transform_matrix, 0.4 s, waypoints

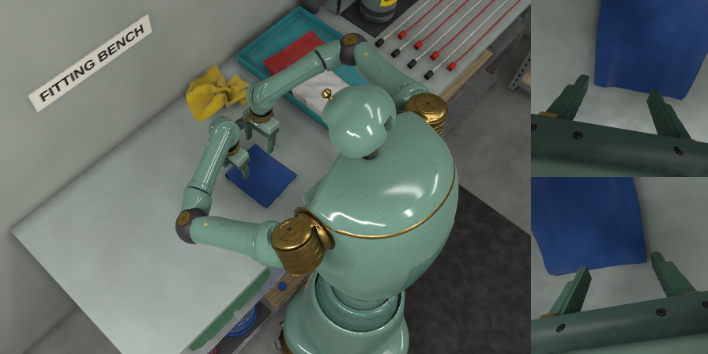R 519 -53 833, -8 13 -99, 99 8 -7, 78. L 509 65 834, -6 -10 -99, -100 -6 7, 77. Base. Camera -160 648 2330, 34 -36 -87, -72 -69 1
right matrix: -0.066 0.995 -0.078 0.519 0.989 0.075 0.128 -0.053 0.133 -0.069 -0.989 0.833; gripper: 0.078
left matrix: 0.063 -0.996 -0.064 0.509 -0.993 -0.056 -0.101 0.065 0.097 0.070 -0.993 0.834; gripper: 0.077
base: 0.000 0.000 0.000

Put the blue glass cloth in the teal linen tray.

right matrix: -0.080 0.995 -0.059 0.527 0.987 0.088 0.134 -0.053 0.138 -0.047 -0.989 0.790; gripper: 0.075
left matrix: 0.081 -0.996 -0.033 0.513 -0.991 -0.077 -0.108 0.065 0.105 0.041 -0.994 0.793; gripper: 0.075
